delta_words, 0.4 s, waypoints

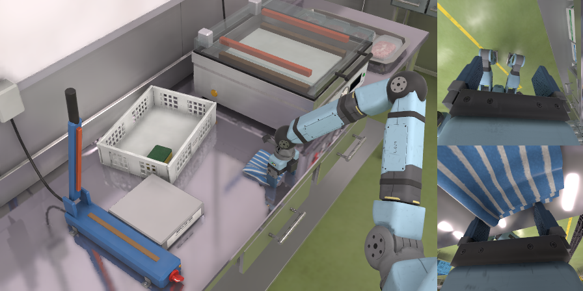R 223 1207 1210, 0 100 0, 75 0 66, 84. L -30 1041 434, 0 100 0, -15 0 99, 94. Camera 2071, 1 66 75, 100 -1 0

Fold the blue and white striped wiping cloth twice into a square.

R right 1 down 3 away 1 tipaway 0 open 1 L away 1
